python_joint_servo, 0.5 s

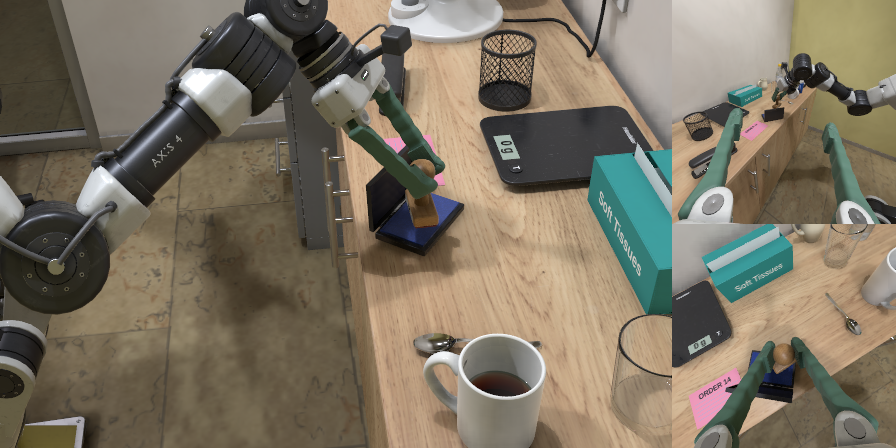R joints 76 10 -31 93 -12 -99 -120, 769 -213 840, 58 -25 -78, -39 -92 1, 23. L joints 47 54 -3 135 -45 3 -114, 527 171 1004, 46 -87 -18, -89 -45 -9, 124. Torso joints 305. Camera 638 -1003 1419, 2 78 -63, 100 -8 -6
right.servo_j([1.328, 0.177, -0.541, 1.628, -0.203, -1.726, -2.098])
right.gripper.move(0.023)
left.servo_j([0.814, 0.943, -0.052, 2.363, -0.780, 0.061, -1.983])
left.gripper.move(0.124)
torso.move(0.305)

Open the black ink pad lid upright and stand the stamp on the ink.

right.servo_j([1.373, 0.144, -0.643, 1.508, -0.192, -1.652, -2.021])
right.gripper.move(0.017)
left.servo_j([0.812, 0.944, -0.050, 2.362, -0.779, 0.064, -1.984])
